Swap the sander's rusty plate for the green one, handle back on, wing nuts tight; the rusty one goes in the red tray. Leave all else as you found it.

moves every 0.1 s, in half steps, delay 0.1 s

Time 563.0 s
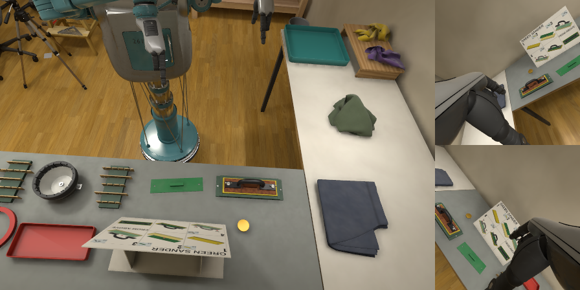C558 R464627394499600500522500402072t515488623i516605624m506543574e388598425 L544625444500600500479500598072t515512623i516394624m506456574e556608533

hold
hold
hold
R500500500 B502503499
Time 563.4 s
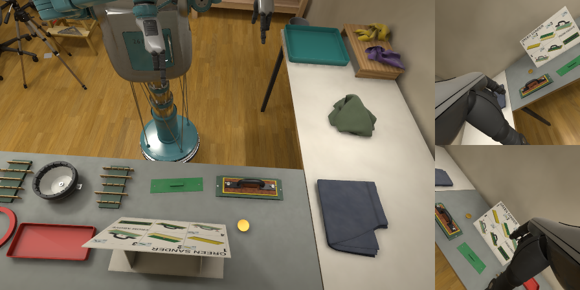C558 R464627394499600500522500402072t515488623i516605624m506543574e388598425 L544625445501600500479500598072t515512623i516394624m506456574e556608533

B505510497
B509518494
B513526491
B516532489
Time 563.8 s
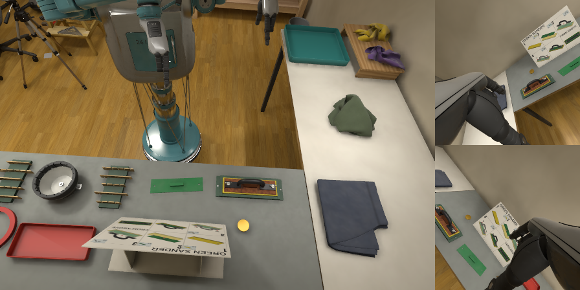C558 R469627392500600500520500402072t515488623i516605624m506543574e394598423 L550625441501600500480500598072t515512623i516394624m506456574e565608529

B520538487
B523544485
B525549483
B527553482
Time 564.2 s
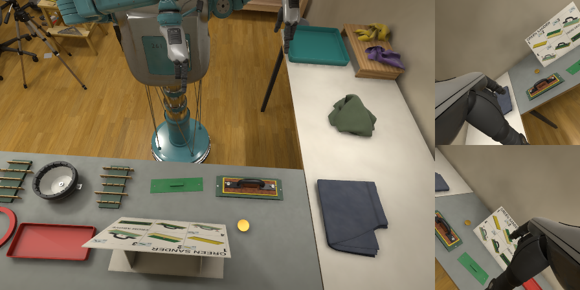C558 R487627383499600500515500401072t515488623i516605624m506543574e411598419 L571625427501600500486500599072t515512623i516394624m506456574e586608517

B529556481
B531558480
B531559480
B531560480
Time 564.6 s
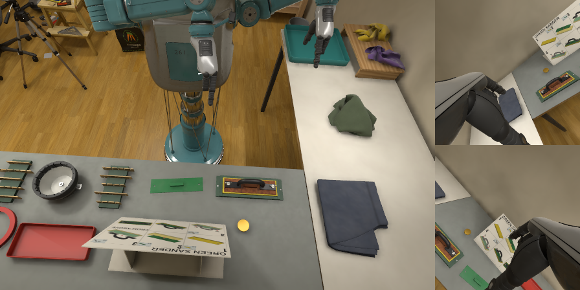C558 R505627373499600500509500400072t515488623i516605624m506543574e434598412 L591625413501600500491500600072t515512623i516394624m506456574e615608499

B531559479
B531558480
B529556481
B527553482
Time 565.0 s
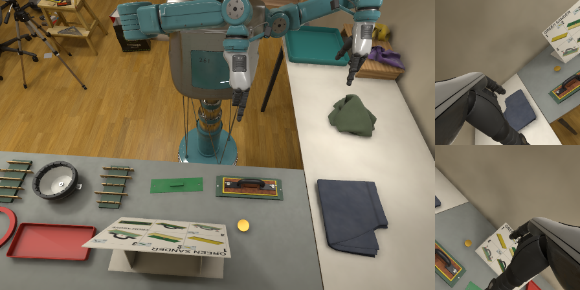C558 R525627360499600500503500400072t515488623i516605624m506543574e456598404 L613625394501600500497500600072t515512623i516394624m506456574e642608479

B525548483
B523543485
B520538487
B516532489
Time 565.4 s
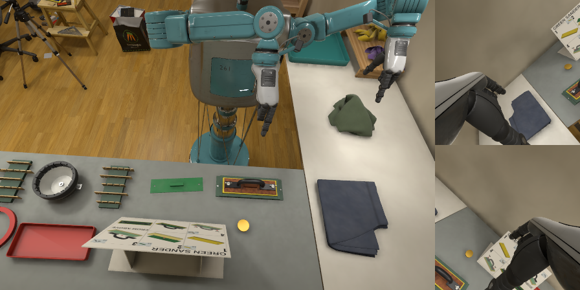C558 R540627350499600500498500400072t515488623i516605624m506543574e473598397 L629625380500600500502500600072t515512623i516394624m506456574e662608463

B512525492
B509517494
B505510496
hold
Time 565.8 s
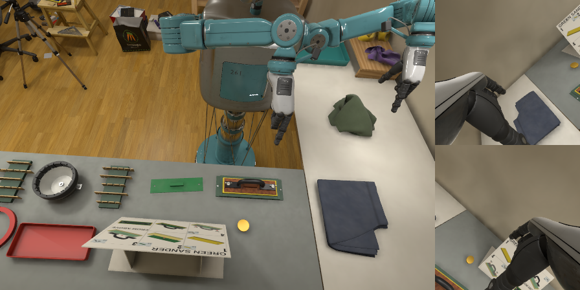C558 R546627345499600500496500400072t515488623i516605624m506543574e480598394 L636625373500600500504500600072t515512623i516394624m506456574e670608456

hold
hold
hold
hold
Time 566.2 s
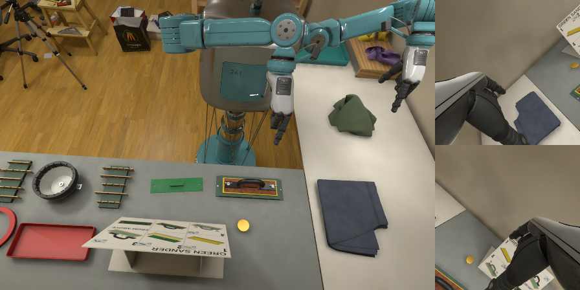C558 R545627345499600500496500400072t515488623i516605624m506543574e480598394 L636625374501600500504500600072t515512623i516394624m506456574e670608456

R493538508500496500500t500504501i500497501 L479538491500504500500t500496501i500503501
R483574517500492500500t500509501i500491501 L455574485500506500500t500491501i500509501
R477590517500492500500t500507502i500492502 L443590484500508500500t500493502i500508502
R479588515500492500500t500522503i500478503m500500498 L445592484500508500500t500478503i500522503m500500498
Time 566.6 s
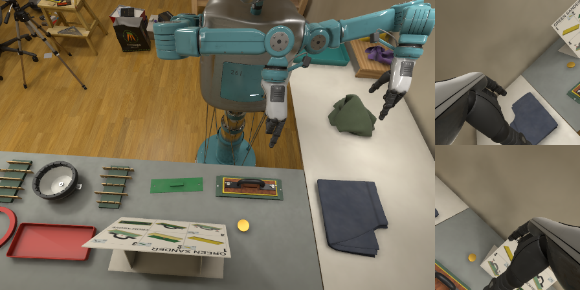C558 R542640348499600500500500400061t515495624i516598625m506543574e473604391 L628637371501600500508500600061t515505624i516402625m506456574e671611453

R479588517500492500500t500504500i500497500m500500501 L447592487500508500500t500496500i500503500m500500501
R479588517502492500500t500511501i500488501m500500499 L447590487500508502500t500489501i500512501m500500499
R477588515502492500500t501526498i501474497m500500497 L445590486500508502500t501474498i501526497m500500497
R477588515500492500500t500495499i500506499m500500501 L445590486500508500500t500505499i500494499m500500501
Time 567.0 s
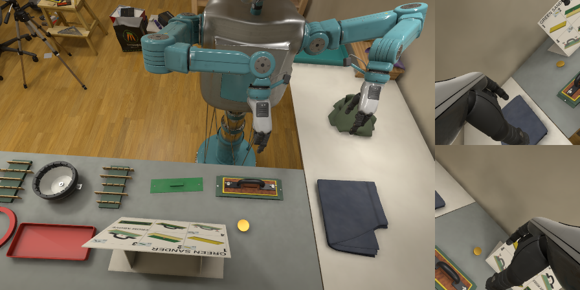C558 R537661352499600500507500400025t515518626i516573627m506544572e464613389 L615659368501600501514499599025t515482626i516427627m506456572e670609447

R477588515500492500500t500506499i500496499m500500501 L445588486498508500500t500494499i500504499m500500501
R475588516500490500500t499481498i499520499m500500502 L445588488498508500500t499519498i499480499m500500502
R477588517500490500500m500500501 L447588489500510502500m500500501
R479588519502492498500 L447588487500510502500
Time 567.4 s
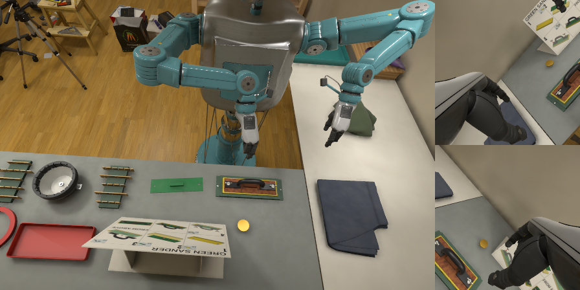C558 R533678355499600499513499401048t515504625i515590626m506543574e457623388 L605676366501600501520499598048t515496625i515410626m506457574e664603433

R479588519502492500500 L447588485498508500500
R479588517500492500500 L445590482498508500500
R479588515500492500500 L445590480500508502500
R479588517500492500500 L445588480500508502500
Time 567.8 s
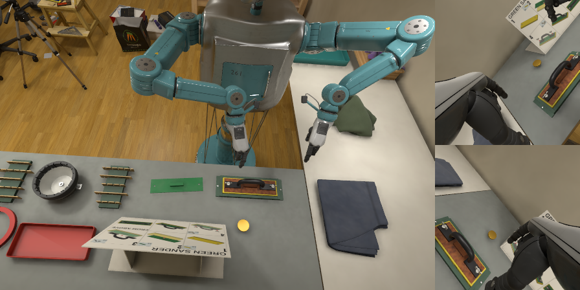C558 R528697358499600500519500402055t515499624i515594626m506543574e452633389 L593695362501600501526499596054t515501624i515406626m506457574e656608412

R479588517500492500500 L445588480498508502500
R481582517500492500500 L447584483498508502500
R485566513500492498500 L457570487498506500500
R491548509 L469550490498504500500e464532462
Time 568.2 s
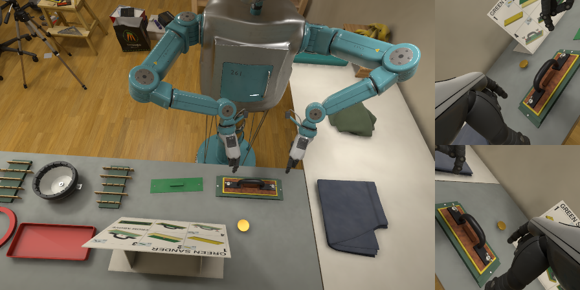C558 R524715362500600500526500403055t515499624i515594626m506543574e448643391 L581714359501600501532499595054t515501624i515406626m506457574e646620397

R494526506500498500500 L484526493e475512478
R498508502 Le490502493
hold
L500502500
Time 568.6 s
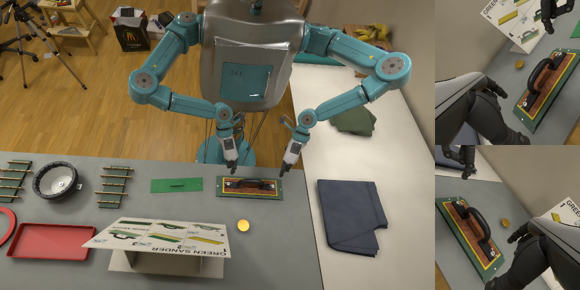C558 R524717362499600500526500403055t515499624i515594626m506543574e447646391 L580716359501600500532499595054t515501624i515406626m506457574e643621394

hold
L500500500
L502500500
L508498499502494502500
L520496497507484508500e511490511
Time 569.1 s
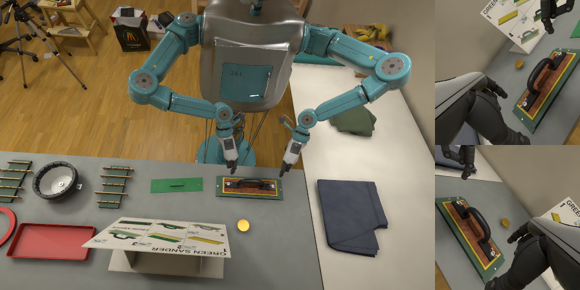C558 R524717362499600500526500403055t515499624i515594626m506543574e447646391 L581716359500600501531499595054t515501624i515406626m506457574e643621395

L534494498513472515500e521484519
L546490499519460521500e526480528
R500502500 L554486497522446527500e536480538
L558478496526434536500e543478549
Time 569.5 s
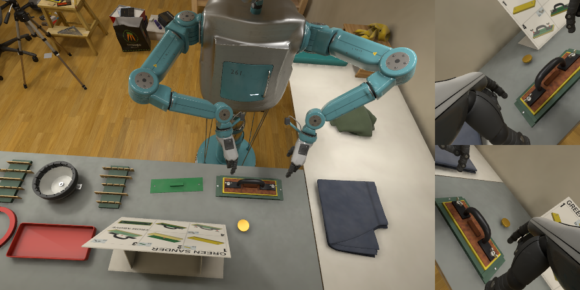C558 R524717362500600500526500403055t515499624i515594626m506543574e448646391 L588715359487599510509491599054t515501624i515406626m506457574e649617401

L558470496529424548500e548478557
L555460492528412560500e552482565
L551452487529402572500e553492574
L549444479529396584500e553504582
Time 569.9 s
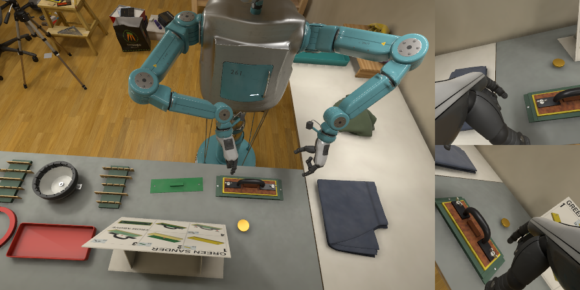C558 R524717362500600500526500403055t515499624i515594626m506543574e448645392 L599707358443582508460464585054t515501624i515406626m506457574e660614415

L548434467528392598500e551514585
L551428459527388610500e549530585
L559422454524388622500e543546583
Re500500498 L569426450524392632500e537560579
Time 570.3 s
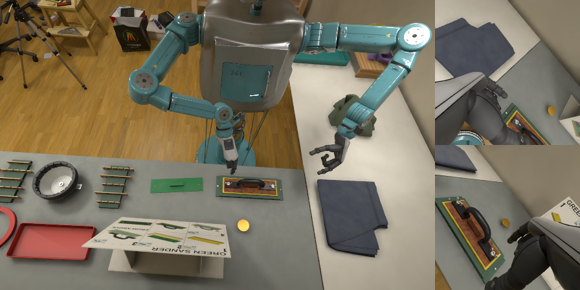C558 R524717362500600500526500403055t515499624i515594626m506543574e448645391 L611689348417516447466410528054t515501624i515406626m506457574e671620433

L577436449523396642500e528576566
L585452451523402648500e521586551
L585476459520412652500e510592539
L576500467518420651500e498600526
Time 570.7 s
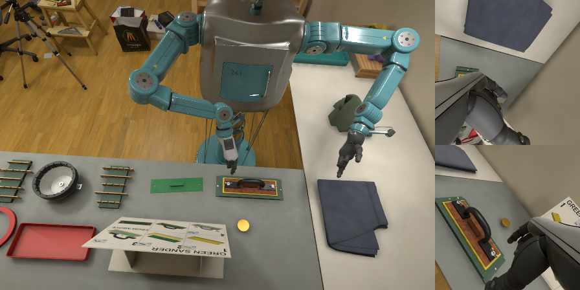C558 R524717362500600500526500403055t515499624i515594626m506543574e448645392 L627677337476471407545412516054t515501624i515406626m506457574e675637445

L558528470520428650500e492596505
L534546470521436646500e483592487
L508564474521446636500e477584476
L481568479520454624500e472574468
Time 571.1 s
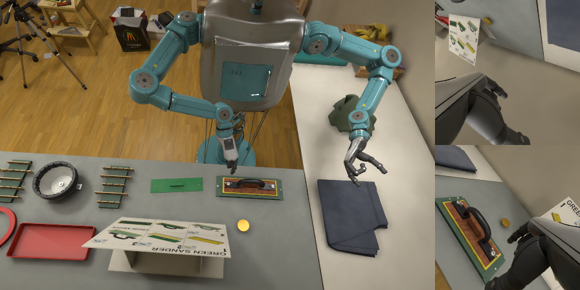C558 R524717362499600500526500403055t515499624i515594626m506543574e448645392 L639684331546501411588489546054t515501624i515406626m506457574e672657444

L461568481521460612500e471564460
L445564484522468598500e469554458
L435556486523474584500e469544458
L435546490522478570500e471532460
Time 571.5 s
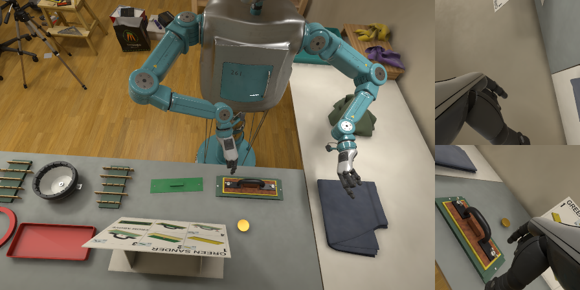C558 R524717362499600500526500403055t515499624i515594626m506543574e448645391 L631699327547554430558541570054t515501624i515406626m506457574e665669435

L438538494518482555500e474524464
L448526497515488543500e480516471
L460518499512492529500e485510479
L476510500507496516500e491506487
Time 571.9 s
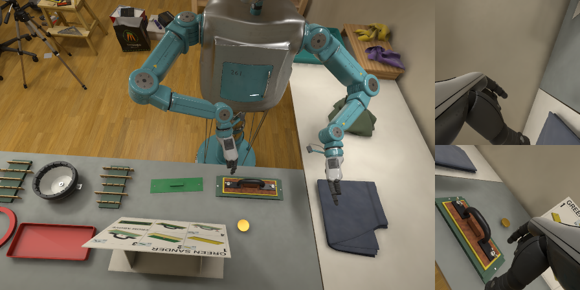C558 R524717362499600500526500403055t515499624i515594626m506543574e448646391 L617708326528578444529548583054t515501624i515406626m506457574e660674428

L490502499e496502494
L498502500500500502500
hold
L500500500
